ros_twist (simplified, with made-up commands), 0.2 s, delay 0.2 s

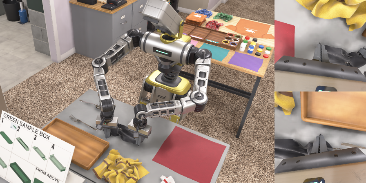R 538 -85 833, 0 0 -100, 40 -92 0, 2. L 518 100 868, -1 0 -100, 7 -100 0, 2. Base. Camera 1433 566 1952, -71 -38 -59, -50 86 5

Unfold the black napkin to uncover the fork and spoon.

right_twist: {linear: {x: -0.008, y: -0.020, z: 0.079}, angular: {x: 0.00, y: 0.00, z: -0.23}}
right_gripper: {position: 0.000}
left_twist: {linear: {x: -0.001, y: 0.010, z: 0.039}, angular: {x: 0.00, y: 0.00, z: -0.18}}
left_gripper: {position: 0.004}
cmd_vel: {linear: {x: 0.000, y: 0.000}, angular: {z: 0.00}}
